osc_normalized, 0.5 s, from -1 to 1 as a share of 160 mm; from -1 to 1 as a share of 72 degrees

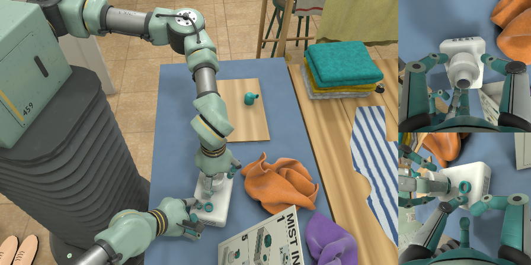R 518 -68 866, 38 65 -66, -33 -58 -75, 9, tips 0 0 147, 16 9 108, -16 9 108. L 542 17 886, 0 0 -100, 87 49 0, 69, tips 0 43 146, 37 -21 146, -36 -21 146. Base. Camera 663 -376 1636, -22 57 -79, 95 29 -6

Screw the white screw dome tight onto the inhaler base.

[0.000, 0.000, 0.000, 0.000, 0.000, 0.000, 0.81, 0.000, 0.000, 0.000, 0.000, 0.000, 0.000, 0.000, 0.000, 0.000, 0.000, 0.000, 0.000, 0.000, 0.000, 0.000, 0.26, 0.000, -0.060, 0.005, -0.050, 0.029, 0.004, 0.051, 0.029, 0.004, 0.000, 0.000, 0.000]
